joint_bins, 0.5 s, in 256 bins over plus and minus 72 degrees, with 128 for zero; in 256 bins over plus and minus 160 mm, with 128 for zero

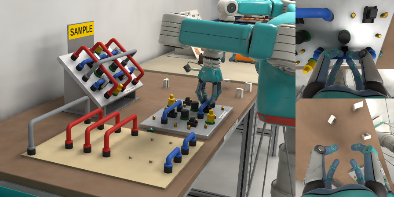R joints 56 92 -47 120 100 -91 -60, 372 -400 145, 0 0 -100, -23 97 0, 45, tips 0 -29 123, 29 0 123, 0 30 123, -30 0 123. L joints 95 16 -85 101 -92 78 59, 330 -47 52, 4 0 -100, 71 -71 3, 14, tips 0 13 120, 13 0 121, 0 -14 121, -14 0 121. Torso joints 435. Base. Camera -67 1396 477, 38 -88 -27, -91 -41 3

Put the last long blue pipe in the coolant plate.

128 128 128 128 128 128 128 91 128 128 128 128 128 128 128 128 128 128 128 128 128 128 128 128 128 128 128 40 128 147 140 156 128 149 128 100 149 100 128 148 128 128 128 128
